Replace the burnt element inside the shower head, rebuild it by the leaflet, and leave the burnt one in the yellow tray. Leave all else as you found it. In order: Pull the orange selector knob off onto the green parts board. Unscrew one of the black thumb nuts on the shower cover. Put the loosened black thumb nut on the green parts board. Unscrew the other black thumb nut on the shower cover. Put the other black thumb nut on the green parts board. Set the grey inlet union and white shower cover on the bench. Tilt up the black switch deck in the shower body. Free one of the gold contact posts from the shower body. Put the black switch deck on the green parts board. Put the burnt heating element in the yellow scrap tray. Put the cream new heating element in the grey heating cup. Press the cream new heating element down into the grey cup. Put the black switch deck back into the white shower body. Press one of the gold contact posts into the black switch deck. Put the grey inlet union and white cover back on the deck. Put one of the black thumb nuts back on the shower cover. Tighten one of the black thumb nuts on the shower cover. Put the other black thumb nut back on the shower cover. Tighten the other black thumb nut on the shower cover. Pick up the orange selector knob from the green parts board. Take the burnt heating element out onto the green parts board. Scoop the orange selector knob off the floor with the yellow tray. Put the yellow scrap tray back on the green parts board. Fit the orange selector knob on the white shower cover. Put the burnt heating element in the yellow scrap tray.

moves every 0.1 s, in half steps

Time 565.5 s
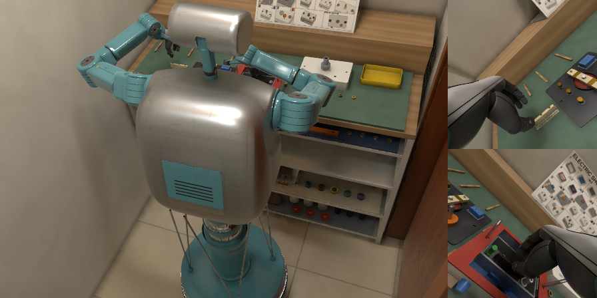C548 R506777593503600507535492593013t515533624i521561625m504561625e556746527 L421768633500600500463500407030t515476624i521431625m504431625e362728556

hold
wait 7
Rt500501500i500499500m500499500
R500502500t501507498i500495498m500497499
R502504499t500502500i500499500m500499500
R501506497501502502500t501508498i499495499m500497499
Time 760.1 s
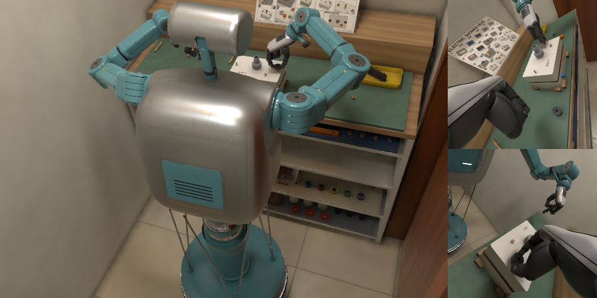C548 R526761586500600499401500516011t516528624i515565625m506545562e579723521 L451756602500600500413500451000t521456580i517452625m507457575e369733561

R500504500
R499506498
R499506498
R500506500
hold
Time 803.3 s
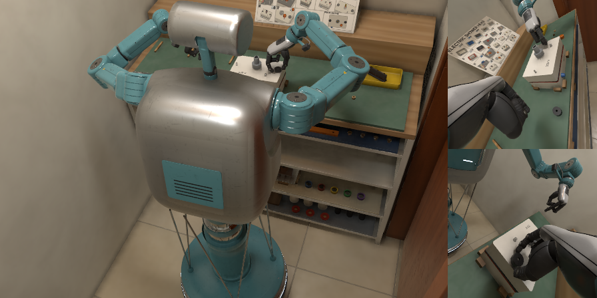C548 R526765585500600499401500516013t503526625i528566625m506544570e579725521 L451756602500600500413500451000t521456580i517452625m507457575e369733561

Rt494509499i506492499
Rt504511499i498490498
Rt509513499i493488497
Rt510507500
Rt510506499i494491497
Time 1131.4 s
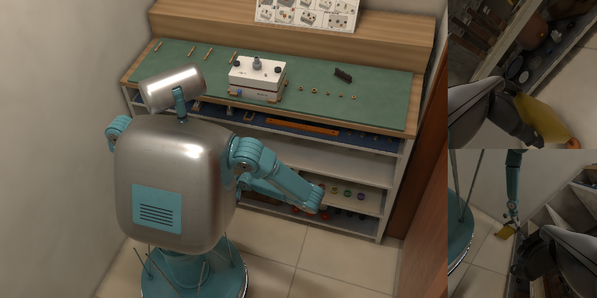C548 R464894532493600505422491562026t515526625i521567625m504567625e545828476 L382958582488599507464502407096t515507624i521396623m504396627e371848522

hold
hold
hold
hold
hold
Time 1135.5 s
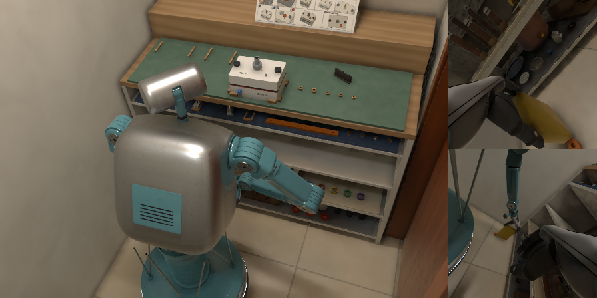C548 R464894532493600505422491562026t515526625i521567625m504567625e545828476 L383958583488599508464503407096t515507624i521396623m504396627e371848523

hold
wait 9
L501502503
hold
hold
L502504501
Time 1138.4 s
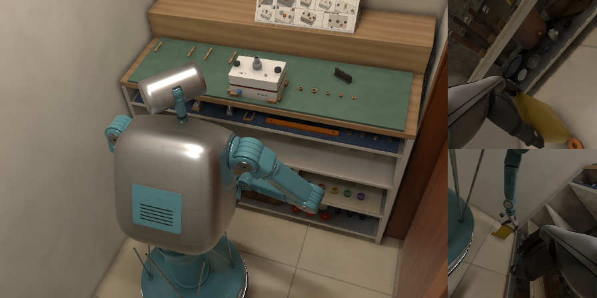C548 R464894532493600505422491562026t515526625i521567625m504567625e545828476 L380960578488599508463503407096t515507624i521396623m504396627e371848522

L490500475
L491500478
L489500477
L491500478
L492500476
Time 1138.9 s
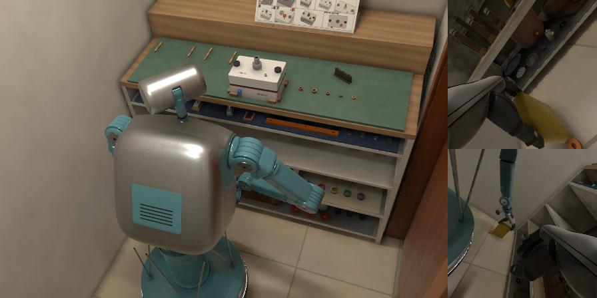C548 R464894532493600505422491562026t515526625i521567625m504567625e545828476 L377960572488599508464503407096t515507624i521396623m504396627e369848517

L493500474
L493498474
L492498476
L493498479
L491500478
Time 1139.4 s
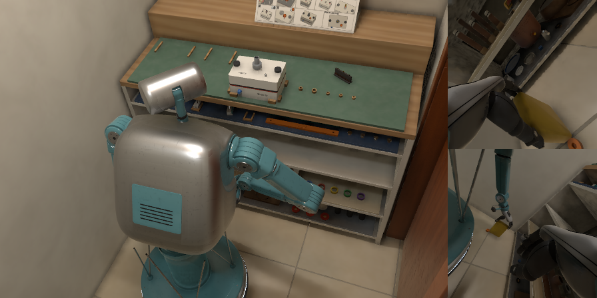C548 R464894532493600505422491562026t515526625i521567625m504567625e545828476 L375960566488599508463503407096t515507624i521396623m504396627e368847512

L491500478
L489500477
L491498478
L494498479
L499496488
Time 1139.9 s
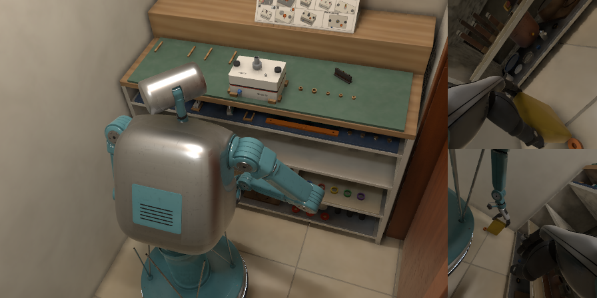C548 R464894532493600505422491562026t515526625i521567625m504567625e545828476 L373959560488599508463503407096t515507624i521396623m504396627e366846508

L502494501
L502494505
hold
hold
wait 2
L500498500
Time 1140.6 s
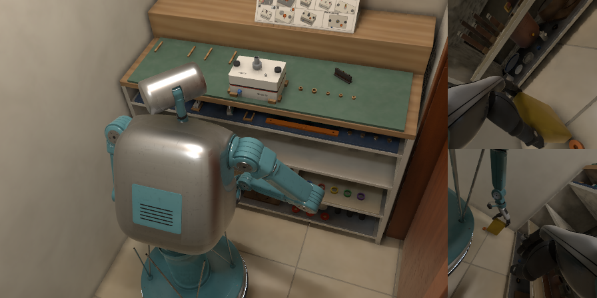C548 R464894532493600505422491562026t515526625i521567625m504567625e545828476 L373958560488599508463503407096t515507624i521396623m504396627e366846507

L501496498
L499494497
L499490497
L498490499
L498494495
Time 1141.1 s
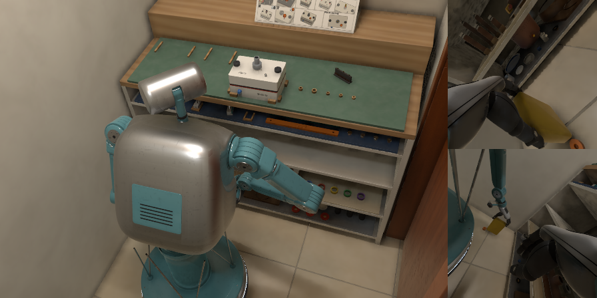C548 R464894532493600505422491562026t515526625i521567625m504567625e545828476 L373956560488599508464503407096t515507624i521396623m504396627e365845504

L496498494
L495498491
L495500493
L498504495
L499508497
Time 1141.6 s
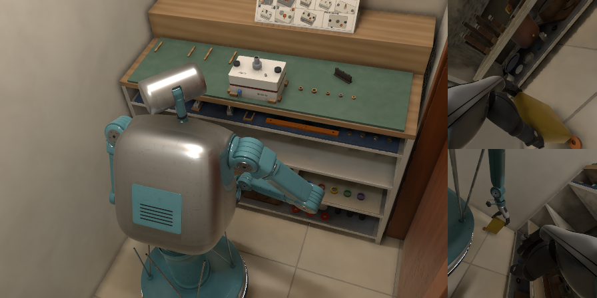C548 R464894532493600505422491562026t515526625i521567625m504567625e545828476 L372957558488599508463503407096t515507624i521396623m504396627e364844503

L501508498
L500506500
hold
hold
hold
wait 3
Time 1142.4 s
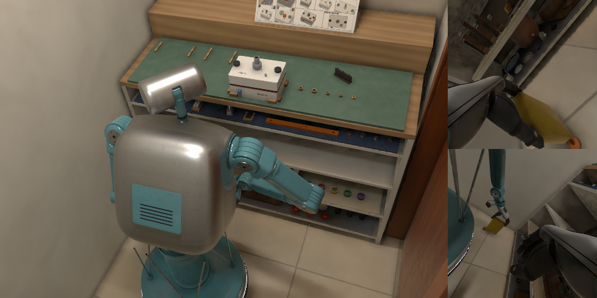C548 R464894532493600505422491562026t515526625i521567625m504567625e545828476 L372958558488599508463503407096t514507624i521396623m504396627e365845505

L514506540
L528508578
L531504582
L519500547
L510498520
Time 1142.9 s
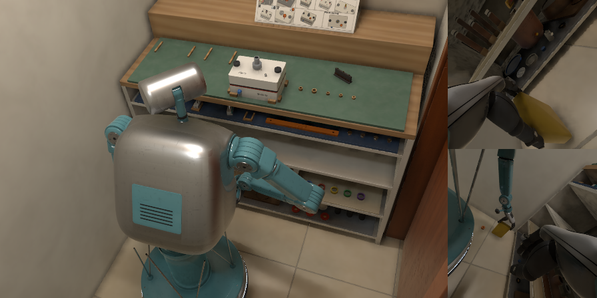C548 R464894532493600505422491562026t515526625i521567625m504567625e545828476 L378959572488599508463503407096t514508624i521396623m504397627e368847515

hold
hold
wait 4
L500498500
L498496499
L499492497
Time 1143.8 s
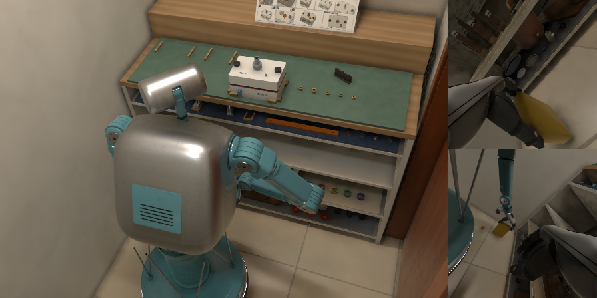C548 R464894532493600505422491562026t515526625i521567625m504567625e545828476 L378958572488599508464503407096t514508624i521396623m504397627e368847515

L499488497
L499488497
L498490499
L497494496
L497498492
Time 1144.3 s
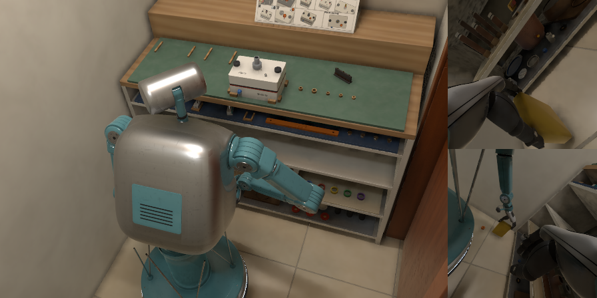C548 R464894532493600505422491562026t515526625i521567625m504567625e545828476 L377956571488599508464503407096t514508624i521396623m504397627e366846511

L495500491
L496498489
L495498488
L495500488
L496500489
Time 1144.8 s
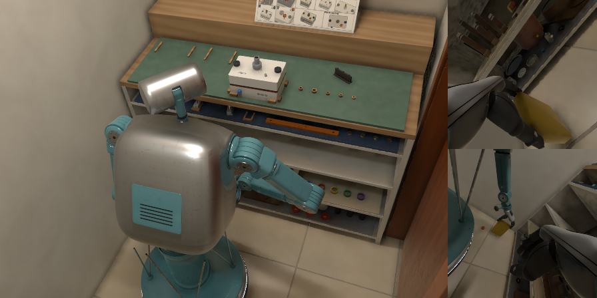C548 R464894532493600505422491562026t515526625i521567625m504567625e545828476 L376956568488599508463503407096t514508624i521396623m504397627e366846509

L495500488
L496500489
L496500489
L497500488
L495500487
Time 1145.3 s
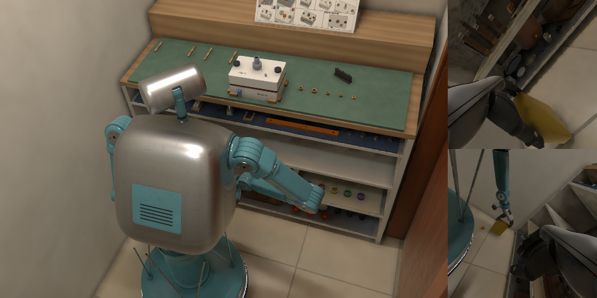C548 R464894532493600505422491562026t515526625i521567625m504567625e545828476 L375956565488599508463503407096t514508624i521396623m504397627e365845507

L496500489
L495500491
L496500489
L495500488
L497500488
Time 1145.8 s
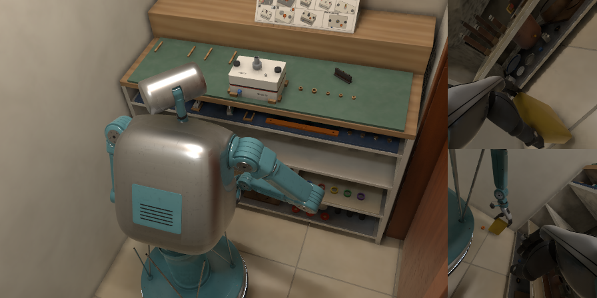C548 R464894532493600505422491562026t515526625i521567625m504567625e545828476 L374956562488599508463503407096t514508624i521396623m504397627e365845505

L496500489
L496500489
L495500488
L495500488
L495498488t501478503i500510502m499516500
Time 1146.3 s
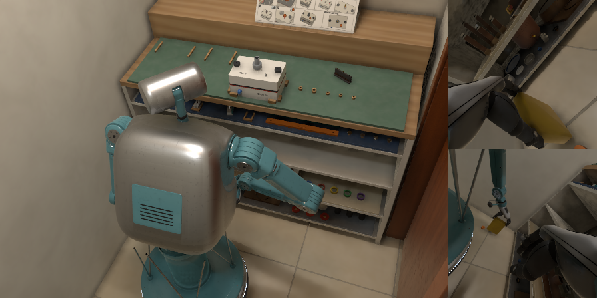C548 R464894532493600505422491562026t515526625i521567625m504567625e545828476 L373956560488599508463503407096t514508624i521396623m504397627e364844503

L495498488
L495498487
L497500488
L496500489
L496500489
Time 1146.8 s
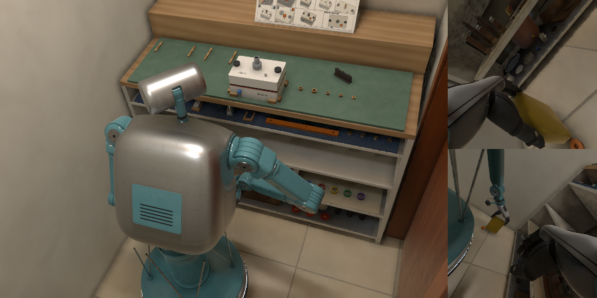C548 R464894532493600505422491562026t515526625i521567625m504567625e545828476 L372956556488599508463503407096t516508624i521396623m503397626e364844501

L495500488
L496502489t499478503
L497504492
L499506497
L500506500
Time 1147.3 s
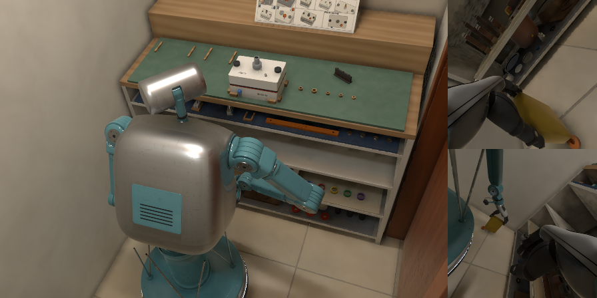C548 R464894532493600505422491562026t515526625i521567625m504567625e545828476 L371957555488599508463503407096t515508624i521396623m503397626e364844501

Lt498478503m501515501
hold
hold
hold
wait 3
L499502502
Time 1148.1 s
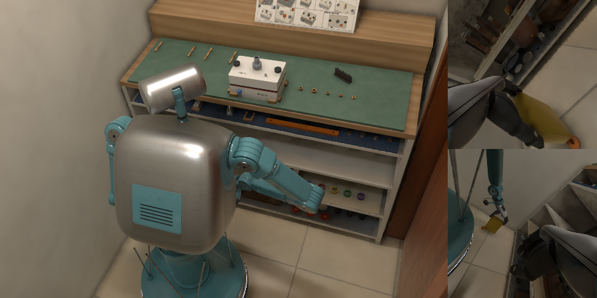C548 R464894532493600505422491562026t515526625i521567625m504567625e545828476 L371957555488599508463503407096t514508624i521396623m504396627e364844502

hold
L501502503
hold
L503502499
L501502498
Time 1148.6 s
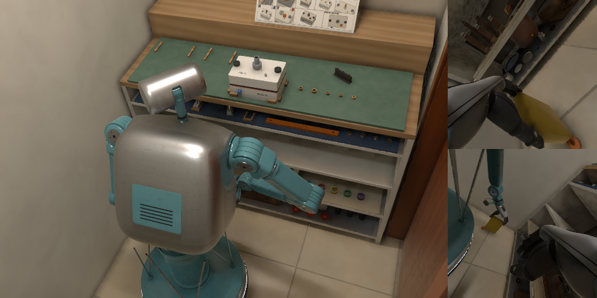C548 R464894532493600505422491562026t515526625i521567625m504567625e545828476 L371957555488599508463503407096t514508624i521396623m504396627e364844503

L500502500
hold
L500502500
L500504500
hold
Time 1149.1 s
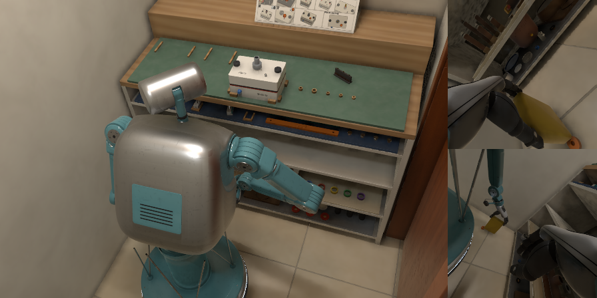C548 R464894532493600505422491562026t515526625i521567625m504567625e545828476 L371958555488599508464503407096t513507624i521396623m504396627e365844503

L500500500
hold
hold
L500500500
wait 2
Lt502478503
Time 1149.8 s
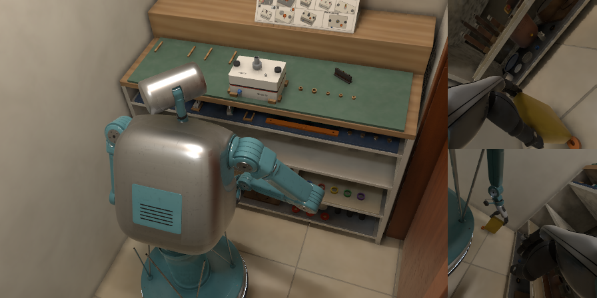C548 R464894532493600505422491562026t515526625i521567625m504567625e545828476 L371958555488599508463503407096t513507624i521396623m504396627e364844503

hold
hold
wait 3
L502502501
hold
L501502503
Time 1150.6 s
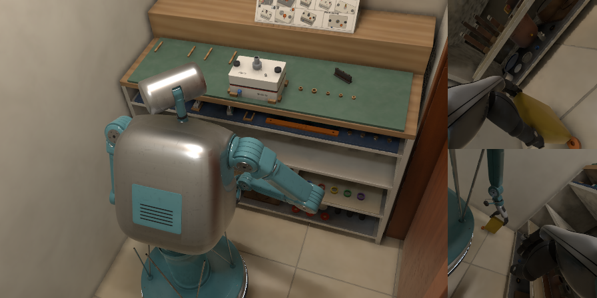C548 R464894532493600505422491562026t515526625i521567625m504567625e545828476 L372958555488599508463503407096t515507624i521396623m504396627e365844503

L502502505
L501504507
L501504507
L502504505
L504504506
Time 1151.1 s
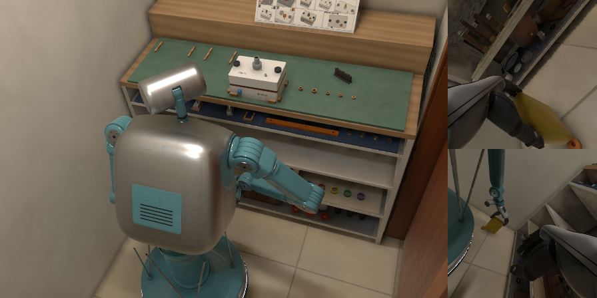C548 R464894532493600505422491562026t515526625i521567625m504567625e545828476 L372958556488599507464502407096t514508624i521397623m504397627e365845504

L502506505
L500508504
L501510503
L500500500503500499500
Lt503472503i499513503m500510499
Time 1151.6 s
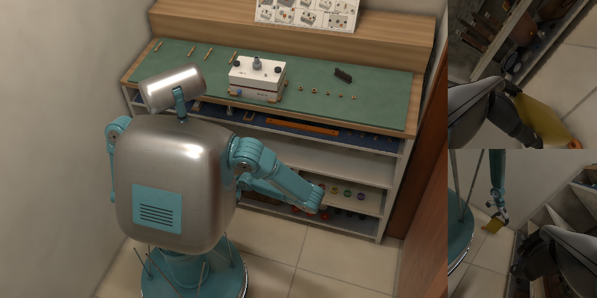C548 R464894532493600505422491562026t515526625i521567625m504567625e545828476 L372958557487599505464500407096t513508624i521397624m504397627e365845504

hold
hold
Lt500474503i500514503m500512500
hold
hold
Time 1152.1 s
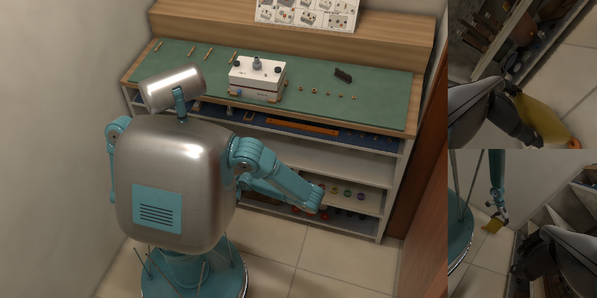C548 R464894532493600505422491562026t515526625i521567625m504567625e545828476 L372958557487599506464501407096t513507624i521396623m504396626e365845504

hold
L500500504505500498500
L501500507
L503500508
L502502505
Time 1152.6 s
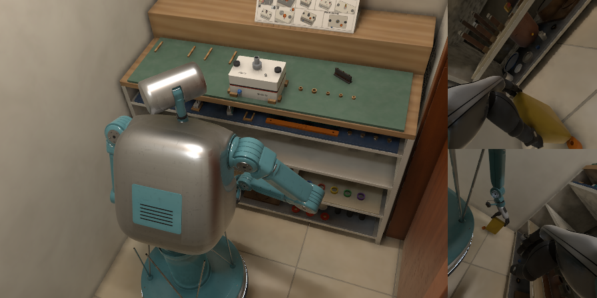C548 R464894532493600505422491562026t515526625i521567625m504567625e545828476 L372958558488599507464502407096t513506624i521396623m504395626e365845505

L501502503
L503500504t500475503m501513501
L503502504
L503504504
L503506504
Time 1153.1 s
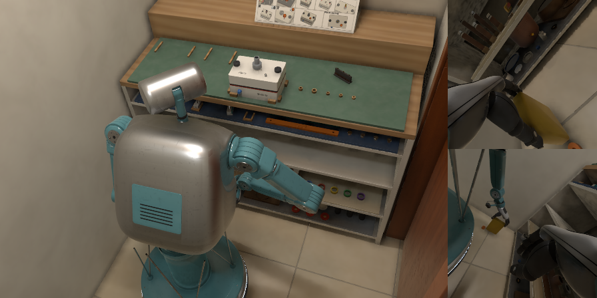C548 R464894532493600505422491562026t515526625i521567625m504567625e545828476 L373959558488599508464503407096t513507624i521396624m504395626e366845506

L501506503
L502508501
L502508501
hold
hold
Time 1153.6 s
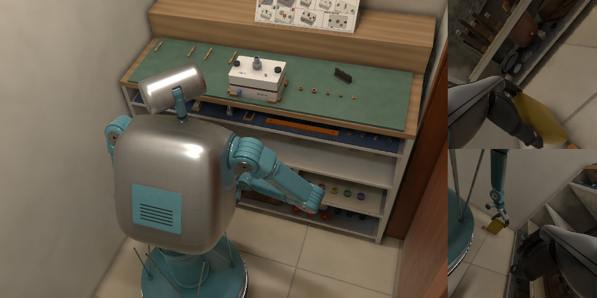C548 R464894532493600505422491562026t515526625i521567625m504567625e545828476 L373961559488599508464503407096t513507624i522396624m504395626e367846509

hold
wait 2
L498498499t499475503
L498494499
L498492499
L500490500
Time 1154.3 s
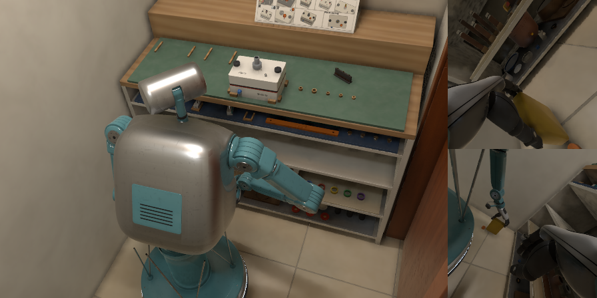C548 R464894532493600505422491562026t515526625i521567625m504567625e545828476 L373959559488599508464503407096t512507624i522396624m504395626e366846508

L502486501
L501486498
L497490496
L494496495499500497500
L494498495
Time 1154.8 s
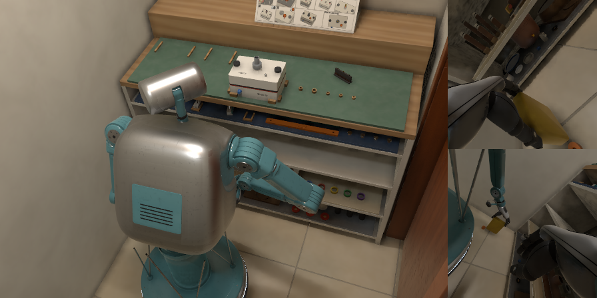C548 R464894532493600505422491562026t515526625i521567625m504567625e545828476 L372957558489599507464503407096t512507624i522396624m504395626e364845504

L495498493497500496500
L493496492497500496500
L488498492498498495500
L490500493t501475503m501514501
L494500495499500497500
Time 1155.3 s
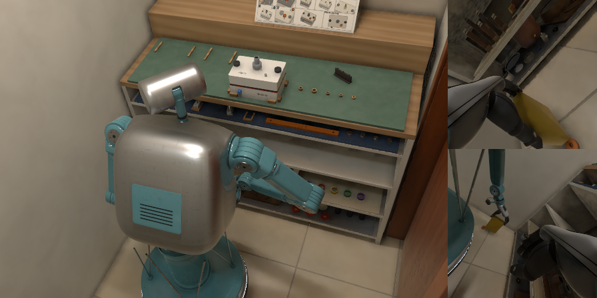C548 R464894532493600505422491562026t515526625i521567625m504567625e545828476 L370957556492600506465503406096t512507624i522396624m504395626e361844504

hold
hold
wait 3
Lt502476503m500514501
hold
L500502500
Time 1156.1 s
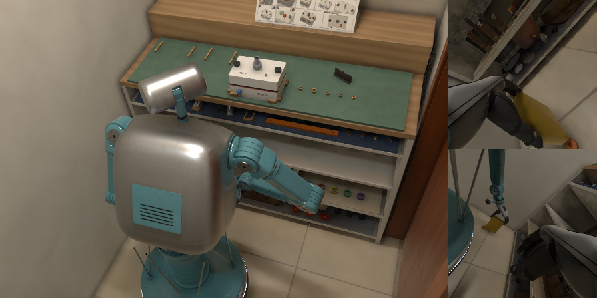C548 R464894532493600505422491562026t515526625i521567625m504567625e545828476 L370957556493600506464503407096t513507624i522396624m504395626e360844504

hold
hold
hold
L498502499
hold
L500502500
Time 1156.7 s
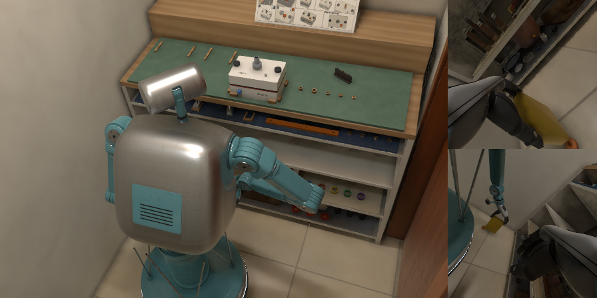C548 R464894532493600505422491562026t515526625i521567625m504567625e545828476 L370957556493600506464503407096t513507624i522396624m504395626e361844505

hold
hold
L500502500
hold
hold
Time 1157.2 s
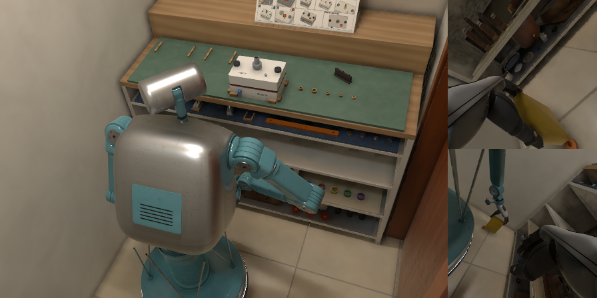C548 R464894532493600505422491562026t515526625i521567625m504567625e545828476 L370958556493600506464503407096t513507624i522396624m504395626e361844505

hold
hold
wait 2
L500502500t500477503i499514503m500515501
hold
L500502500
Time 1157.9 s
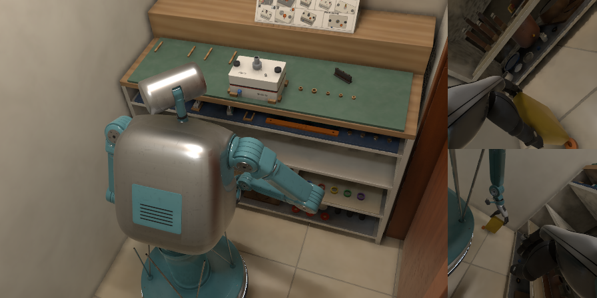C548 R464894532493600505422491562026t515526625i521567625m504567625e545828476 L370958556493600506464503407096t513507624i521396624m504396626e361844505

hold
hold
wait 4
L500500500
hold
Lt499477503m501515501
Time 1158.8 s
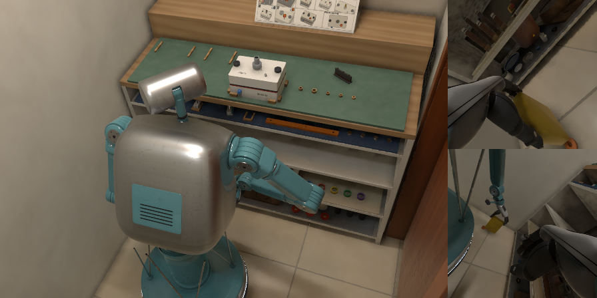C548 R464894532493600505422491562026t515526625i521567625m504567625e545828476 L370958556493600506464503407096t513507624i521396624m504396626e361844505

hold
L500502500
hold
hold
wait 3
L500500500
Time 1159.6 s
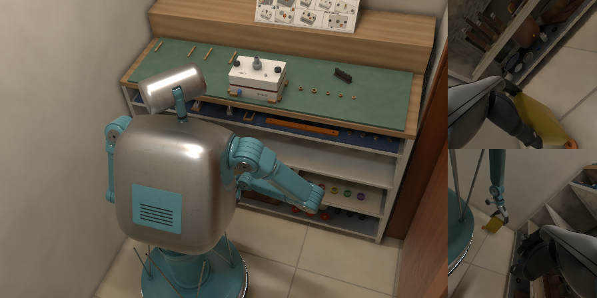C548 R464894532493600505422491562026t515526625i521567625m504567625e545828476 L370958556493600506464503407096t512507624i521396624m504396626e361844505

hold
hold
L499502502
L501502503
hold
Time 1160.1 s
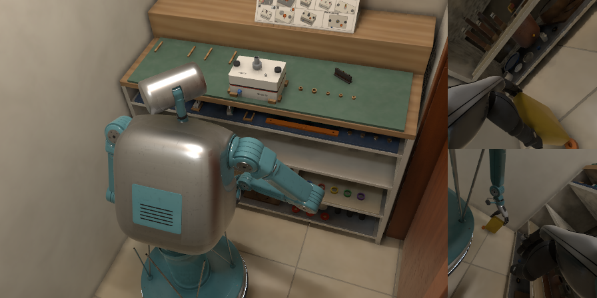C548 R464894532493600505422491562026t515526625i521567625m504567625e545828476 L370958556492600505464502407096t512507624i521396624m504396626e361844505

hold
Lt502477503i499513503
L501500503
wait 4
L501502503
hold
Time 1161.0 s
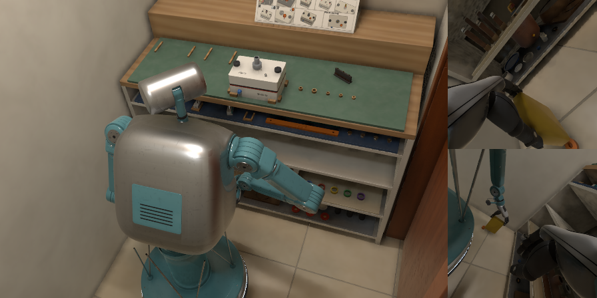C548 R464894532493600505422491562026t515526625i521567625m504567625e545828476 L371958557492600505464502407096t513507624i521396624m504396626e361844506

L502500501
L500500500
hold
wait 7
L501502503
hold
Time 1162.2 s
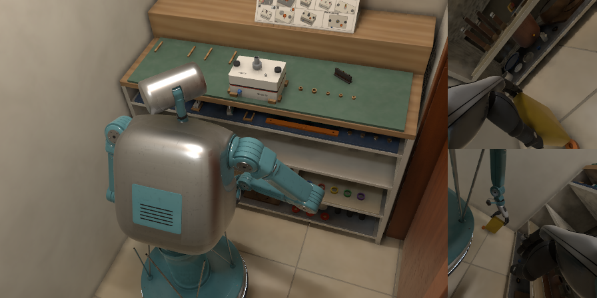C548 R464894532493600505422491562026t515526625i521567625m504567625e545828476 L371958557492600505464502407096t513508624i521397624m504397626e361844506

hold
L500500500
hold
hold
hold
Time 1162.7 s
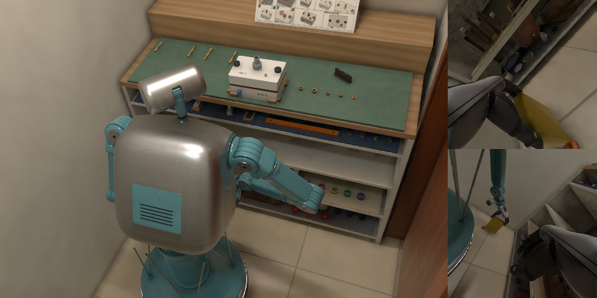C548 R464894532493600505422491562026t515526625i521567625m504567625e545828476 L371958557492600505464502407096t513508624i521397624m504397626e361844506

hold
hold
L501500503
hold
hold
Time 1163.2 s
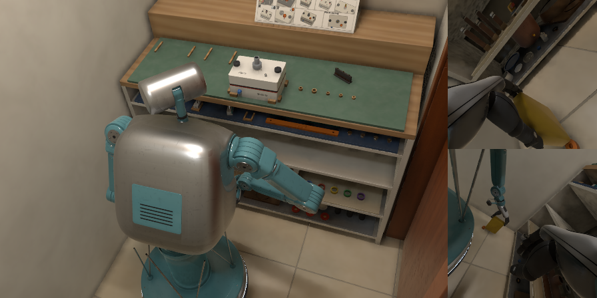C548 R464894532493600505422491562026t515526625i521567625m504567625e545828476 L371958557492600505464502407096t513508624i521397624m504397626e361844506

L500502500
hold
L500500500
hold
hold
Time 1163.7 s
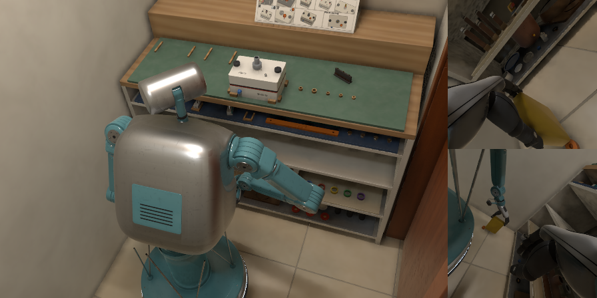C548 R464894532493600505422491562026t515526625i521567625m504567625e545828476 L371958557492600505464502407096t513508624i521397624m504397626e361844506

hold
hold
hold
Lt500477503i499511502m500514501
hold
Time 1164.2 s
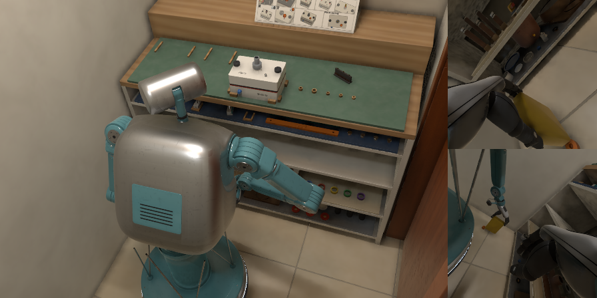C548 R464894532493600505422491562026t515526625i521567625m504567625e545828476 L371958557492600505464502407096t513508624i521397624m504397626e361844506

hold
L502502501
hold
L501500503
hold
